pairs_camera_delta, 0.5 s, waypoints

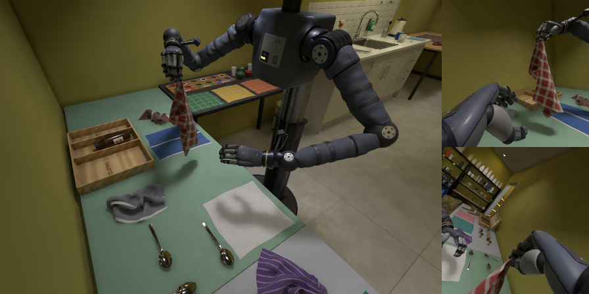R -156 -257 803, 8 100 5, 15 4 -99, 0, tips 13 42 125, 20 51 126, 3 51 126, -12 47 122, -28 49 109. L 36 26 844, -61 12 78, 77 31 56, 55, tips 15 -12 124, 21 -82 126, 4 -82 125, -13 -83 122, -27 -84 109. Base. Camera 732, 2 -79 -61

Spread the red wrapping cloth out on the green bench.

R: position x=-3 y=+0 z=+2 rotation rx=+0.2 ry=-10.1 rz=-8.1 thumb thumb_x=+4 thumb_y=+19 thumb_z=-8 index index_x=-1 index_y=-12 index_z=-5 middle middle_x=+1 middle_y=-5 middle_z=-2 ring ring_x=+0 ring_y=+0 ring_z=+0 little little_x=+0 little_y=+0 little_z=+0 | L: position x=-14 y=+5 z=+9 rotation rx=+10.0 ry=+0.6 rz=-3.1 grip=+1 thumb thumb_x=+0 thumb_y=+0 thumb_z=+0 index index_x=+0 index_y=+0 index_z=+0 middle middle_x=+0 middle_y=+0 middle_z=+0 ring ring_x=+0 ring_y=+0 ring_z=+0 little little_x=+0 little_y=+0 little_z=+0 | base forward=+0 left=+0 turn_left=+0.0
